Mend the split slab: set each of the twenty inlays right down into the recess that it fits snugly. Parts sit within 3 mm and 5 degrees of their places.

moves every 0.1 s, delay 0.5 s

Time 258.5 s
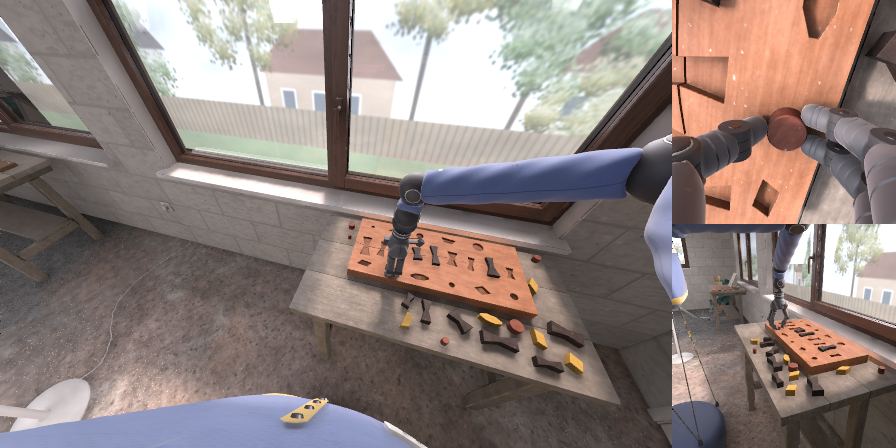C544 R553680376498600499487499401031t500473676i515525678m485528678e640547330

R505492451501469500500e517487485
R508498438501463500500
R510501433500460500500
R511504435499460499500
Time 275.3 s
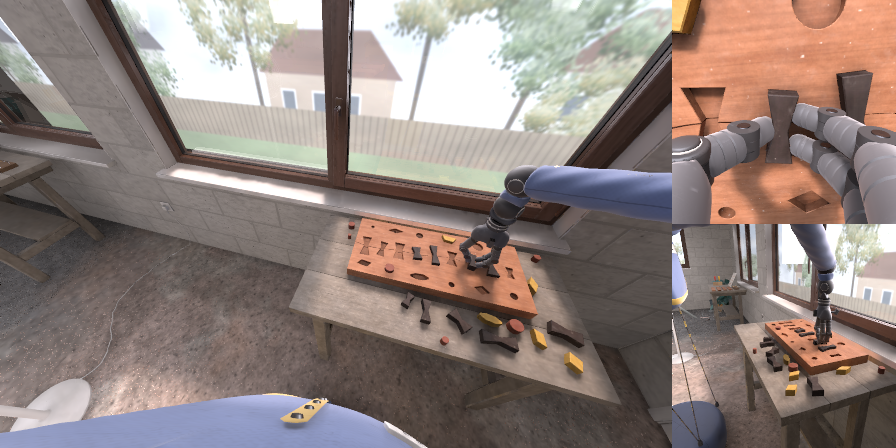C544 R635678381501600496591497458011t500481676i515515678m485515678e673545295

Rt500504499i500497499m500497499
Rt500499500i500501500m500501500
R498499499t500498500i500502500m500502500
Rt500497500i500503500m500503500
R499498499t500496500i500504500m500504500
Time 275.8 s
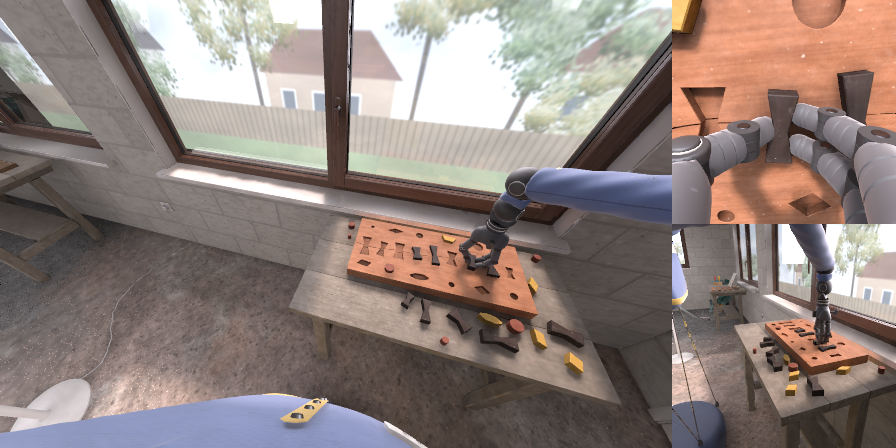C544 R635679381502600498591498458011t500481676i515515678m485515678e674545294

R501491498t500489500i500512500m500513500
R503485493t500488500i500514500m500515500
R508484479500499500500
R515487465500498500500m500506500
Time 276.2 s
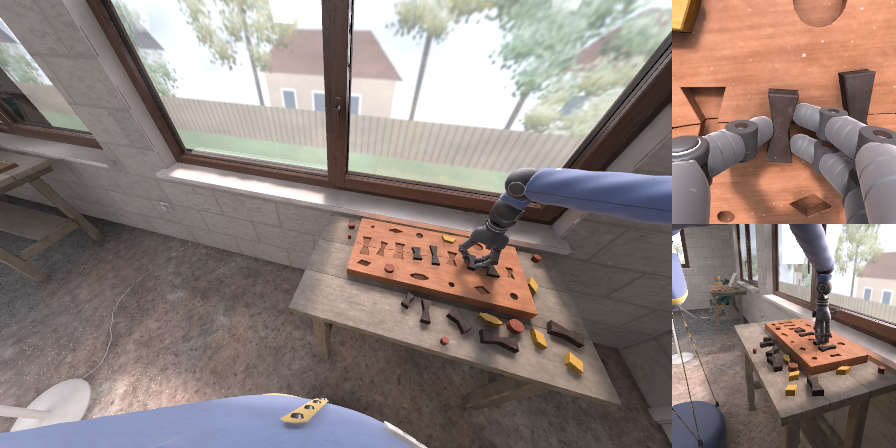C544 R635679381502600498591498458015t500479676i515517678m485517678e674545294

R518492455500498500500
R518496450500498501500i500501500
R519497447500497501500e522499449
R520496445500497500500e520499447
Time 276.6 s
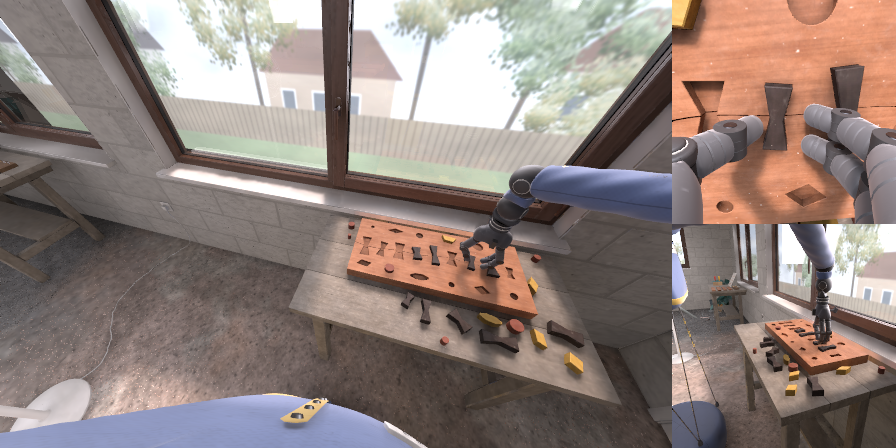C544 R636675378502600498591498458039t500468676i515529678m485530678e675543291

R520497443500497500500e519503442
R520499442499497501500e517505439
R521501443499497501500e514507438
R522503445e510509441
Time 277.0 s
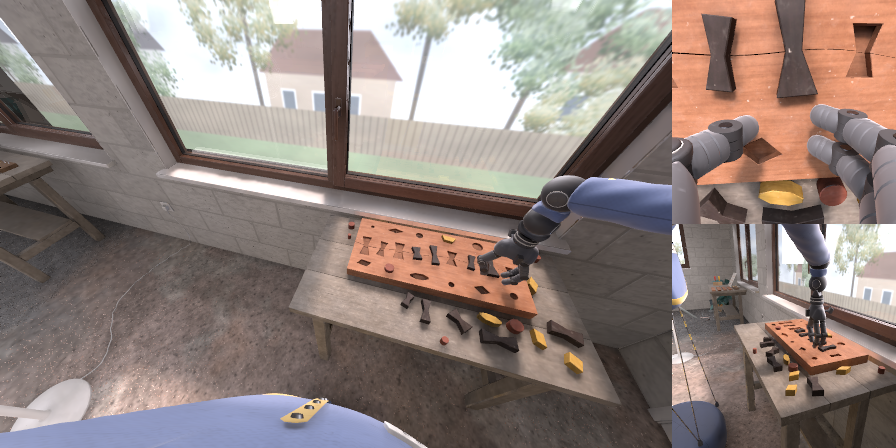C544 R644673359501600499592499461044t500466676i515533678m485533678e684542273

R519511454500498500500e506510452
R515519463500498500500e503513464
R509516477
R504508488499499500500
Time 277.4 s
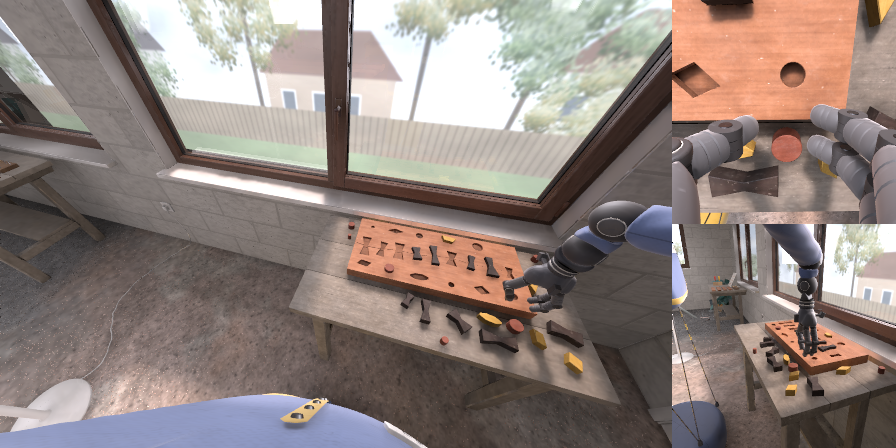C544 R655673331500600500594500466045t500466676i515533678m485533678e694543240

R500501495
hold
hold
hold
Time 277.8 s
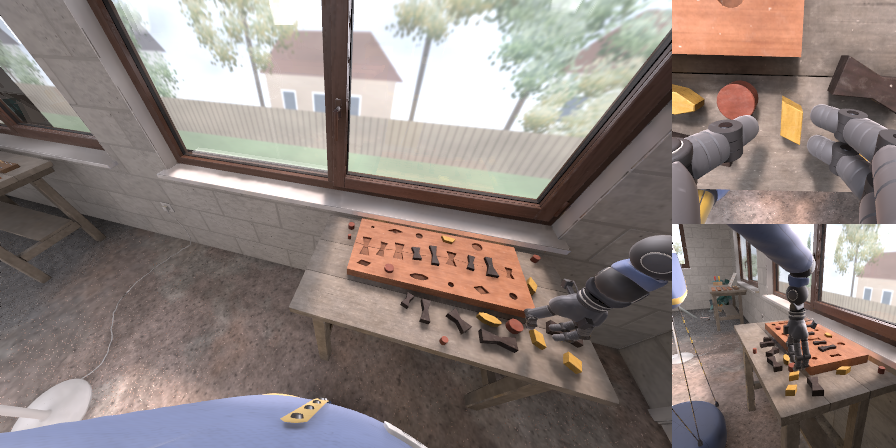C544 R662679316500600500595500468045t500466676i515533678m485533678e696547225

R499505498t500503501i500495500m500495500
R499511498t500504501m500494500
R499514498t500504500i500495500
R499513499t500506500i500495500m500494500e501511500
R499510499t500506500i500495500m500494500e501511497
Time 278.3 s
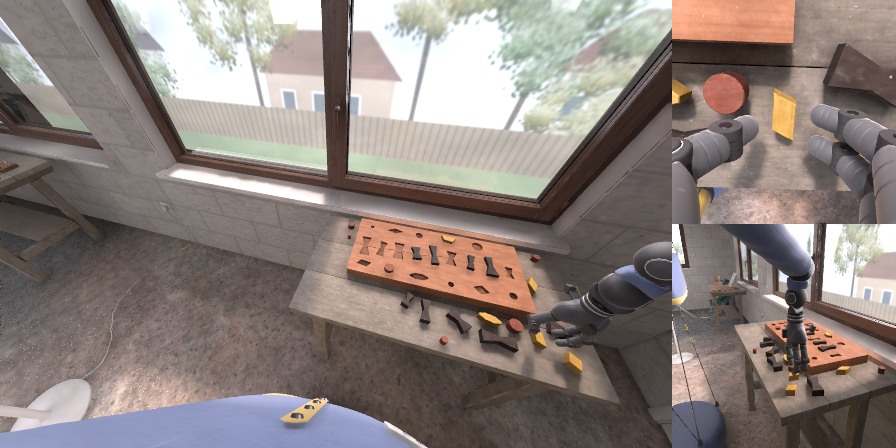C544 R662680314500600500595500469045t500466676i515533678m485533678e696548222

R499505499t500505500i500495500m500494500
R499501499t500505500i500495500m500494500
Rt500505500i500495500m500494500
R499499499t500505500i500495500m500494500
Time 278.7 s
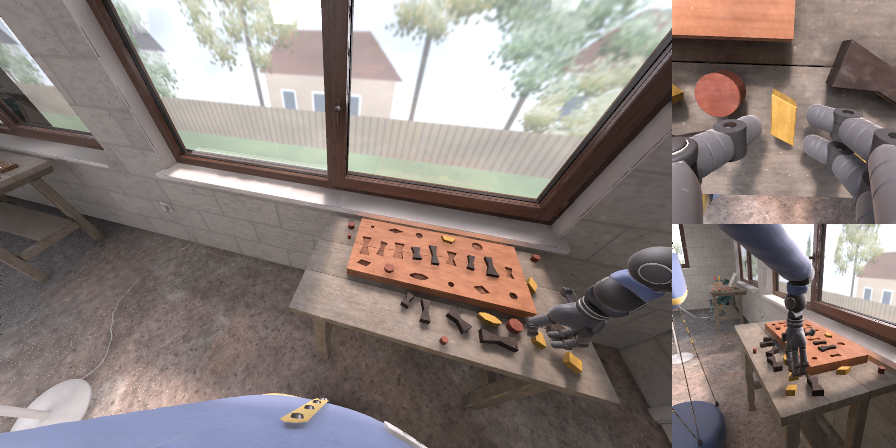C544 R662685313500600499595500469036t500469677i515528678m485528678e696549224

Rt500501499i500499499m500498499
Rt500507497i500495498m500495497
Rt500512495i500492497m500491496
Rt500516494i500489496m500488496
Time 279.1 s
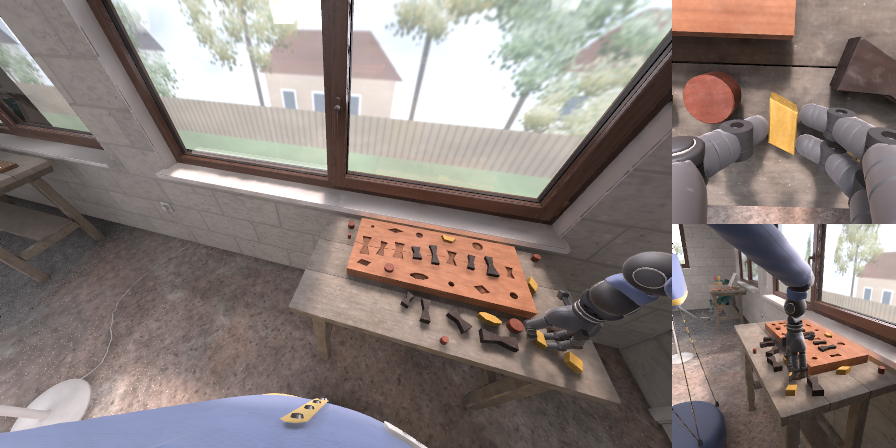C544 R662688313500600499595500469022t500476677i515522678m485521678e696551224

hold
R499496500t500514495
R499493500
R497486501
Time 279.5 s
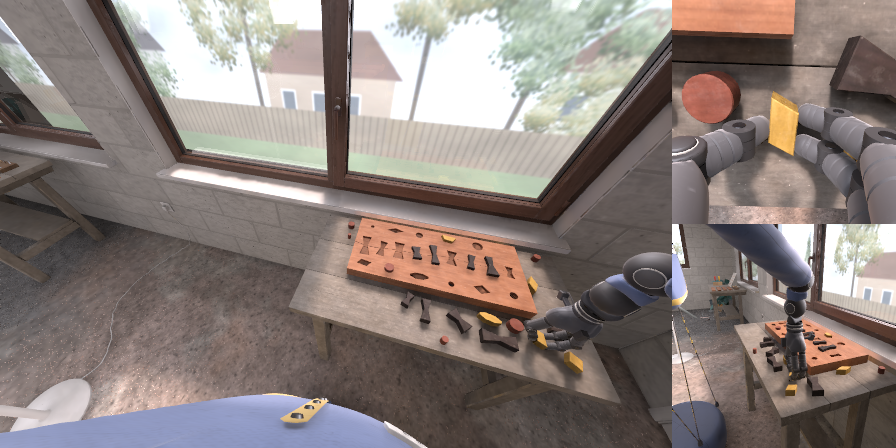C544 R663688313500600499595500469020t500477676i515520678m485519678e696551224

R494478503501502500500
R482466509501506500500
R468459515500510500500
R454469523499515499500e497487540
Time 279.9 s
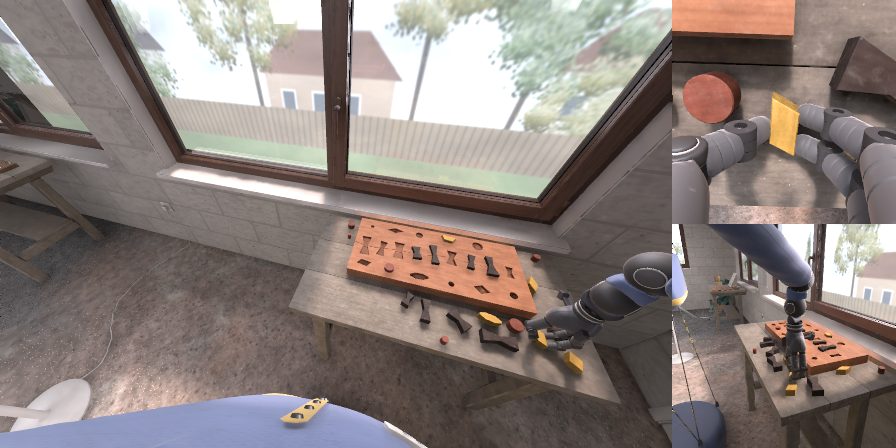C544 R662687313500600500595500469019t500478676i515520678m485519678e696551223

R444485528499519500500e493488558
R439495530499521500500e491490563
R439499528500521500500e487495563
R440500528500521500500e484500562
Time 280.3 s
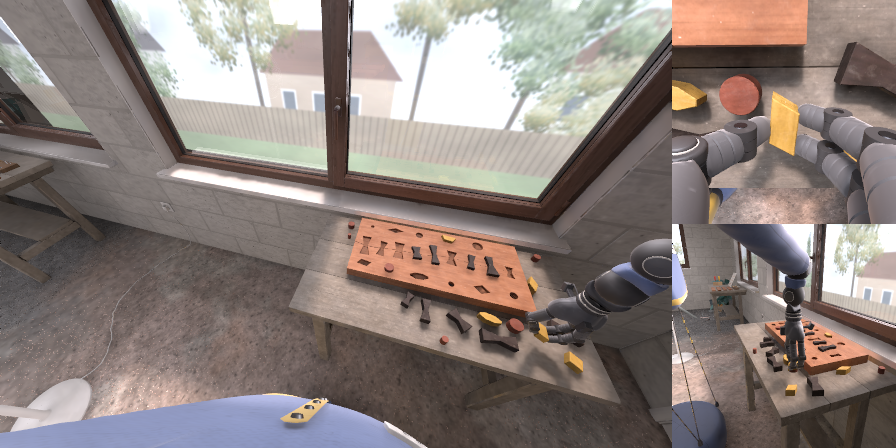C544 R655674317500600501592501461018t500478676i515520678m485519678e696548225

R441500529500521501500e480501562
R441499531500521501500
R440499531500521501500
R440498530500521500500e471505558
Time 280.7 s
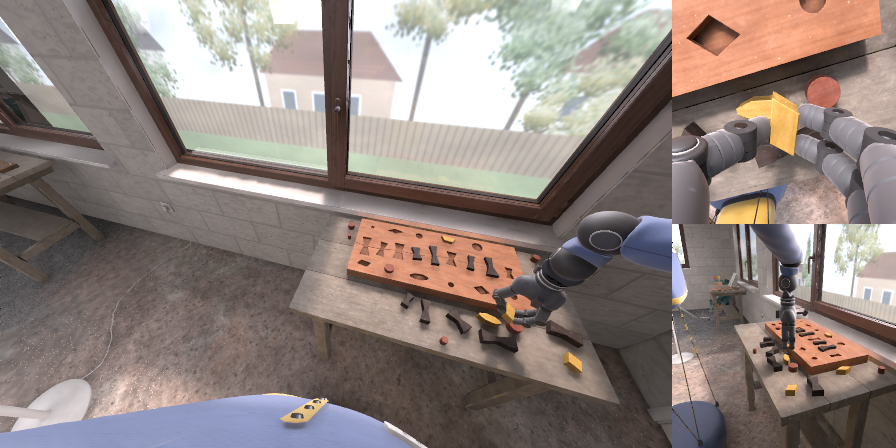C544 R630671329501600500576499435018t500478676i515520678m485519678e692544252

R441495530501521500500e467502556
R441495533501521500500e463504555
R441497534501521500500e462507552
R441498532501521501500e460507548
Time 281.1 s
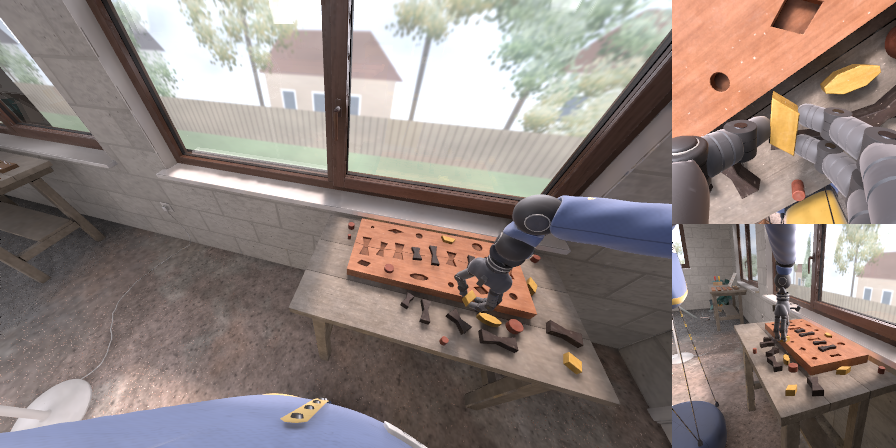C544 R607672341500600499554499416018t500478676i515520678m485519678e684544274

R442498529500521501500
R441498528500521500500
R439498528501521500500
R437498530501521500500
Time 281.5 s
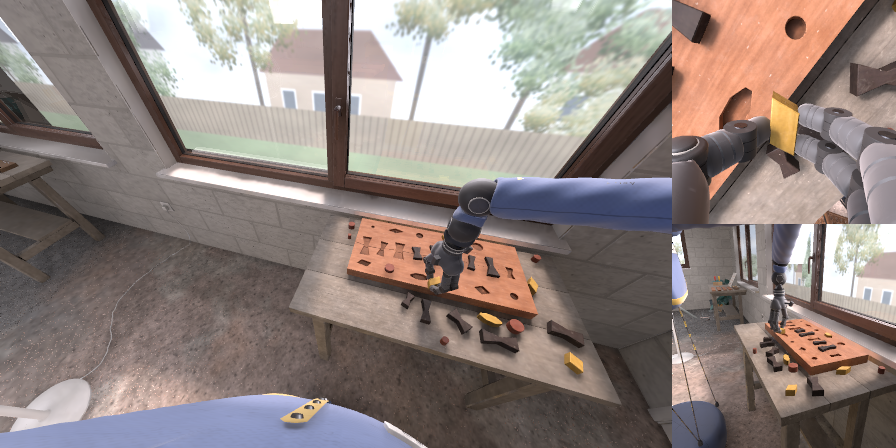C544 R579670357501600500521499402018t500478676i515520678m485519678e664545307

R439501528501520500500e449507537
R448506524501517500500
R460511520501514500500
R476510512501509500500e471483516
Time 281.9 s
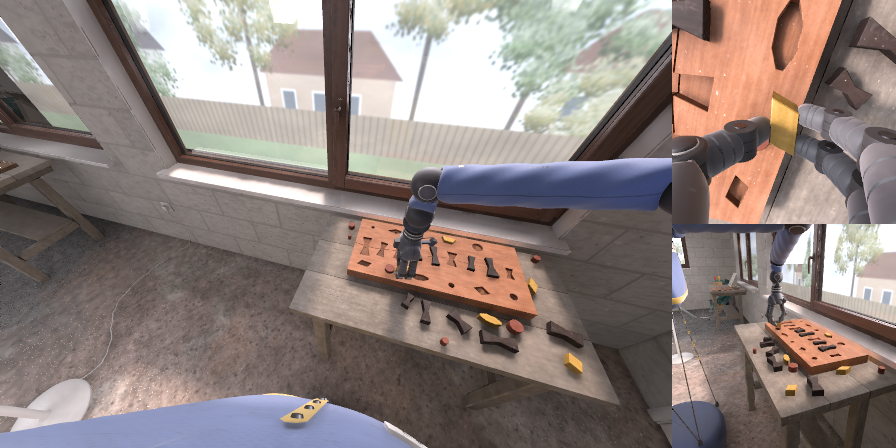C544 R556671369500600499492499400018t500478676i515520678m485519678e649549323

R489506504501504501500
R496500501
hold
hold
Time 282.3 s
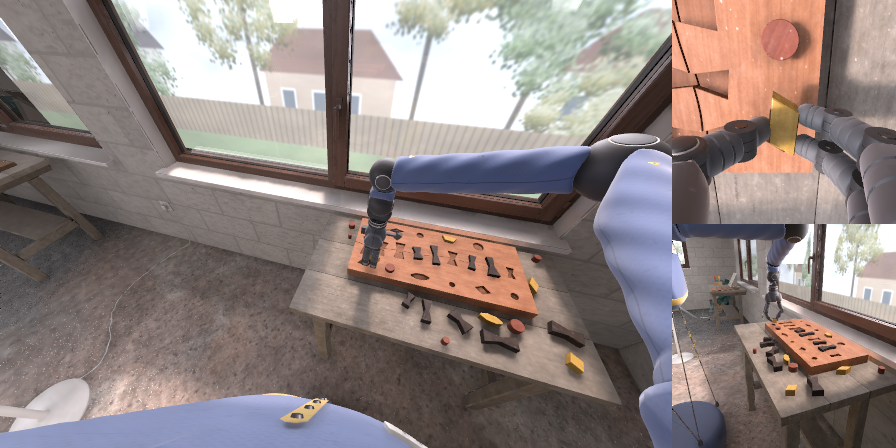C544 R531673381500600499462499408018t500478676i515520678m485519678e623553341

hold
hold
hold
hold
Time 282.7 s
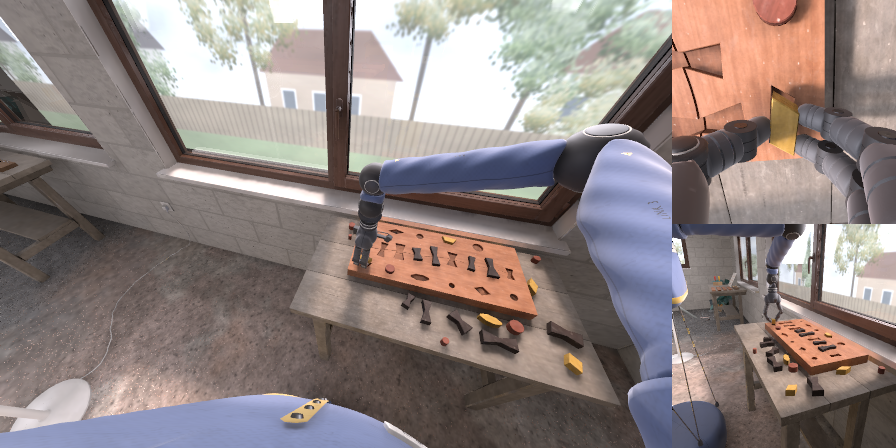C544 R528676383500600500458500409018t500478676i515520678m485519678e619549343

hold
R499499499
hold
R499499499
hold
R500500499
R501503499501499502500
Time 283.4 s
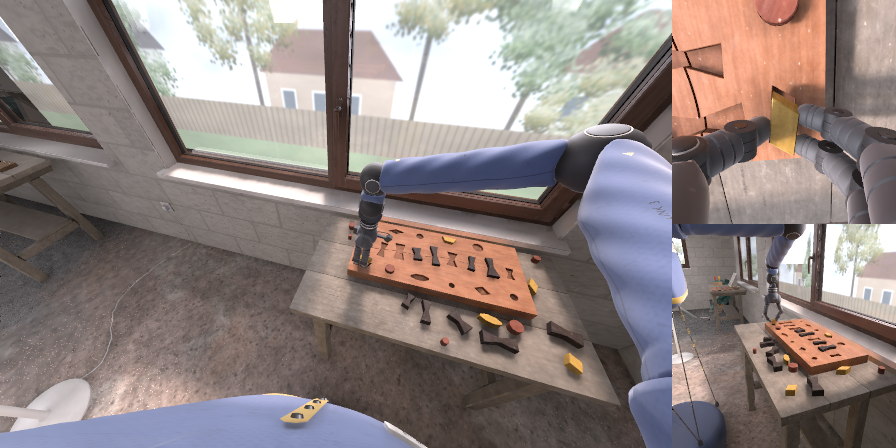C544 R527676383499600500459500409018t500478676i515520678m485519678e619549343

R501504499502498504500
R502504499502498504500
R500503499502499503500
R499502499501500502500
R499501499
R500501500
R500501499500500499500
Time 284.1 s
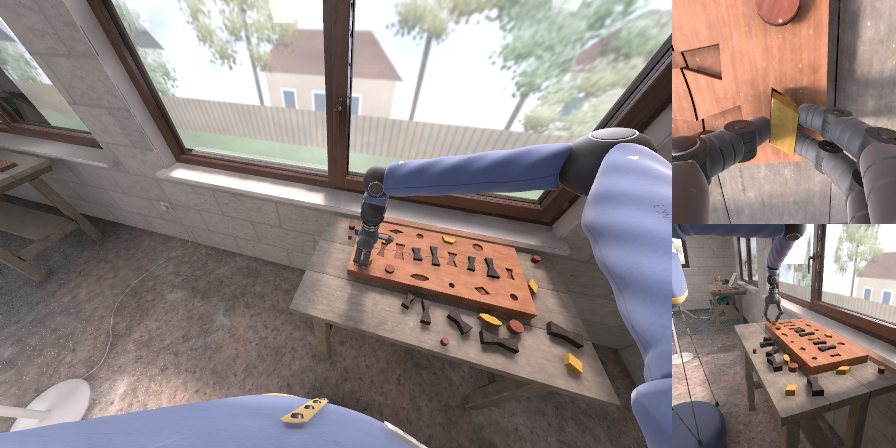C544 R528677383497600501460500408018t500478676i515520678m485519678e622551341

R500500498499500498500
R499500499498500496500
R498501500498500495500
R498501500499500496500
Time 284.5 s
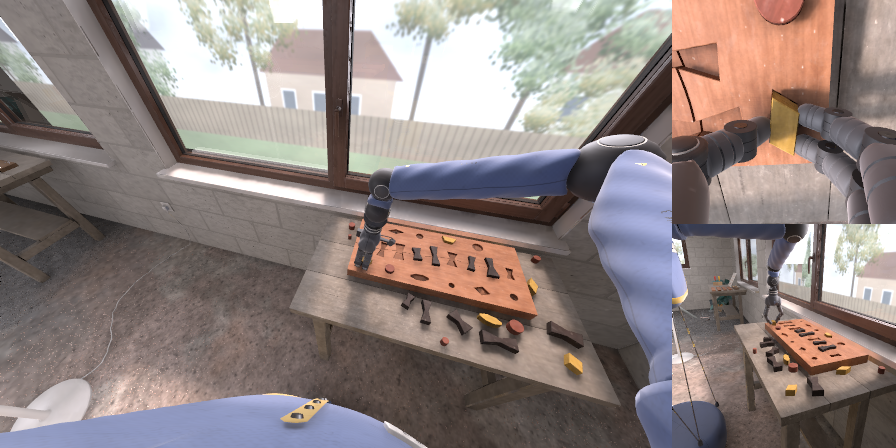C544 R528679383493600503461500408018t500478676i515520678m485519678e625553340

hold
R499499500
hold
hold
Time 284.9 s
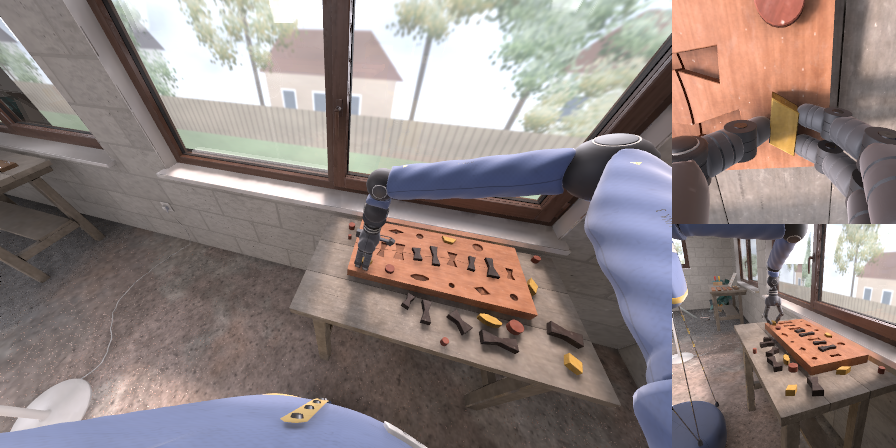C544 R528680383497600501461500408018t500478676i515520678m485519678e621552342

Rt500511496i500492497m500490496
R499500500t500504499i500497499m500496499
Rt500499500i500501500m500501500
Rt500498500i500502500m500502500
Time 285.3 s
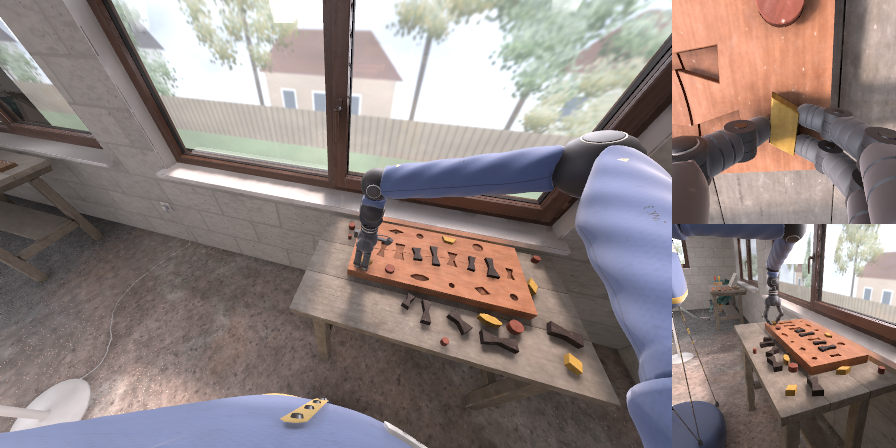C544 R528680383499600500461500408018t500478676i515520678m485519678e620552343

Rt500497500i500503500m500503500
R498498499t500496500i500504500m500504500
R498492500t500493500i500506500m500508500
R498486503t500495500i500504500
R495484514500503500500t500498500m500504500
R491487528500505500500m500501500
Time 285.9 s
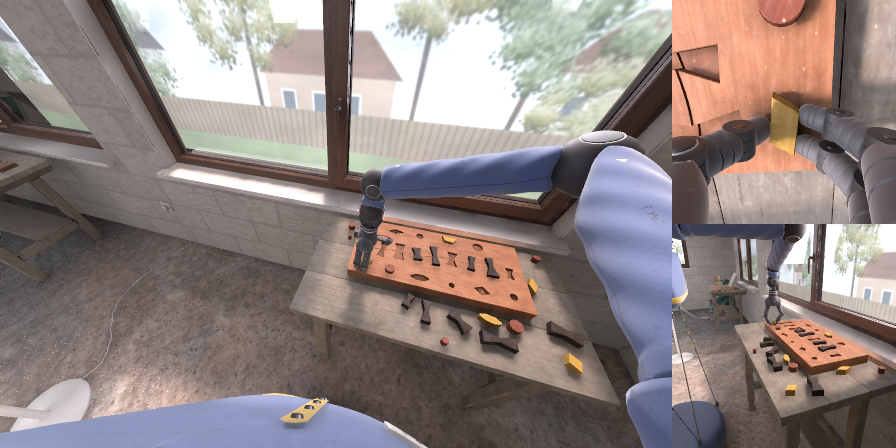C544 R528680383499600500461500408022t500477676i515522678m485521678e619552343

R486492542499507500500
R482497552500509499500e462501516
R480500556500510499500e452488518
R480501556501510499500e450493517
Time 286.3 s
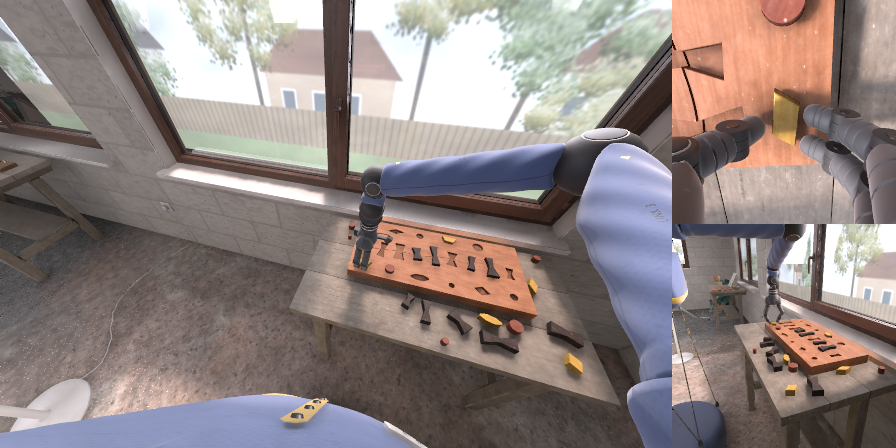C544 R528676384499600500460500408035t500470676i515527678m485528678e618550343

R483506550502508499500e456507514
R486514539501506500500
R492514524501504500500
R496509512502502500500
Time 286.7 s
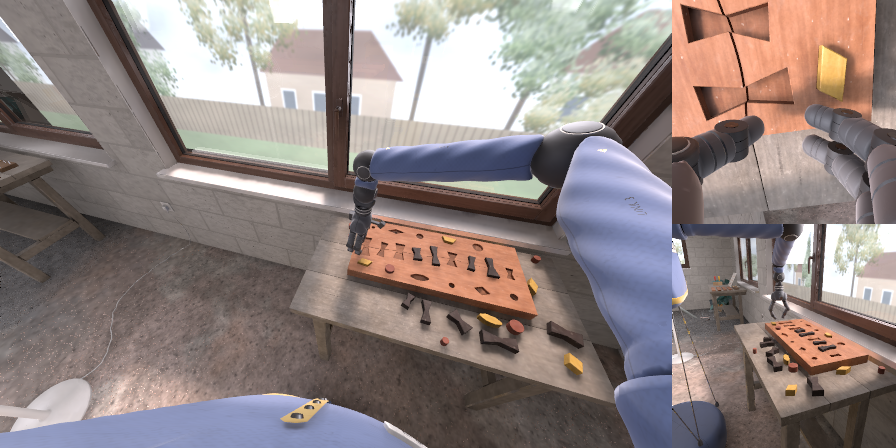C544 R522673404500600499450499414035t500471676i515528678m485528678e602546350

hold
hold
hold
hold
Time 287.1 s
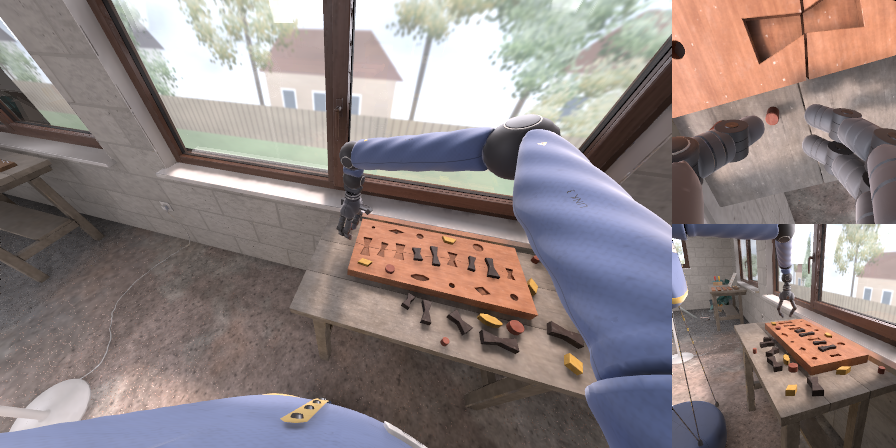C545 R515678424500600498440498420035t500471676i515528678m485528678e586551354

R499506499t500504500i500496500m500496500
R500514499i500495500m500495500
R500518498500501499500t500504500m500495500
R499518498t500504500i500495500m500495500
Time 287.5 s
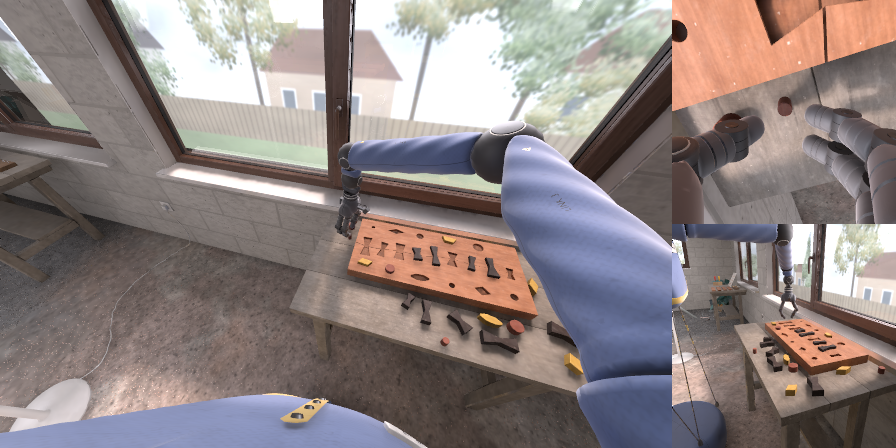C544 R515680426500600500439500420035t500471676i515528678m485528678e586552354

R498513499t500504500i500495500m500495500
R499506499t500504500i500495500m500495500
Rt500504500i500495500m500495500
Rt500504500i500495500m500495500
